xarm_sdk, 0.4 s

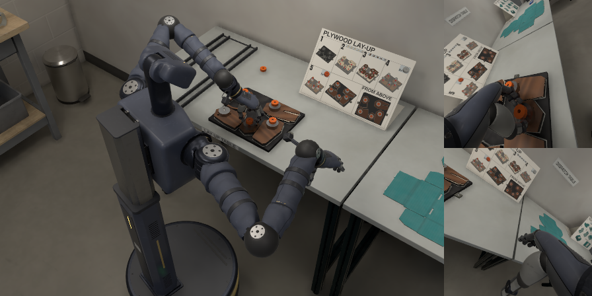R 382 -418 155, 0 0 -100, 100 0 0, 96, tips 15 -12 123, 21 106 124, 4 106 125, -13 107 122, -28 104 102. L 443 20 65, -1 0 -100, -70 71 1, 37, tips 14 -21 124, 23 -73 125, 6 -73 125, -10 -40 66, -21 -39 60. Base. Camera -476 -1035 1351, 41 56 -72, 78 -62 -4
right.set_servo_cartesian([381.7, -418.3, 155.3, -179.9, 0.0, 90.0])
right.set_gripper_position(850)
right.move_thumb(14.9, -12.1, 123.1)
right.move_index(21.1, 105.7, 124.2)
right.move_middle(4.0, 106.3, 125.3)
right.move_ring(-12.5, 106.7, 121.6)
right.move_little(-28.2, 104.4, 102.2)
left.set_servo_cartesian([443.3, 19.8, 64.8, 179.5, -0.2, -135.3])
left.set_gripper_position(325)
left.move_thumb(14.4, -21.2, 123.9)
left.move_index(23.5, -72.6, 125.2)
left.move_middle(6.2, -73.3, 125.0)
left.move_ring(-10.2, -40.1, 66.0)
left.move_little(-21.3, -38.9, 59.7)
base.move(0.0, 0.0, 0.0)

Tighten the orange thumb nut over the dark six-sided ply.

right.set_servo_cartesian([381.4, -419.1, 155.2, -180.0, 0.0, 90.0])
right.move_thumb(14.9, -12.0, 123.1)
right.move_index(21.1, 105.6, 124.2)
right.move_ring(-12.6, 106.7, 121.6)
left.set_servo_cartesian([444.4, 19.1, 65.4, 179.7, 0.0, -91.3])
left.set_gripper_position(322)
left.move_thumb(14.5, -21.4, 123.9)
left.move_index(23.5, -72.4, 125.1)
left.move_middle(6.2, -72.7, 125.0)
left.move_ring(-10.2, -40.1, 65.6)
left.move_little(-21.0, -38.8, 59.8)
